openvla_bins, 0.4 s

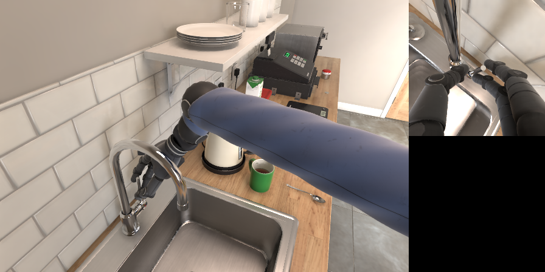R -185 142 711, -61 62 50, -16 -71 69, 19, tips 0 -29 183, 15 25 184, -15 1 175. Camera 659, 1 -82 -57

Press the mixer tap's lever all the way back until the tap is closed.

126 128 129 128 128 128 255 128 105 122 128 151 123 128 151 122
